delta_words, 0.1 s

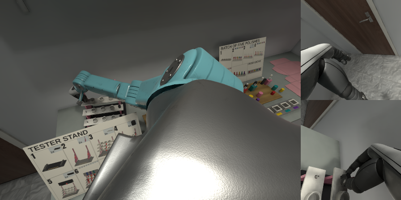R -377 598 513, 7 98 20, -94 0 33, 4, tips 17 33 124, 16 58 125, 7 45 63. L -475 198 -163, 0 100 0, 95 0 -32, 96, tips 15 12 123, 21 -106 124, 4 -106 125. Base. Head -71 50. Camera 749, 0 76 65, 100 0 0

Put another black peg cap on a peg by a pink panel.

R down 6 close 4t501510497i501491497m500500500 L right 0 B500500500
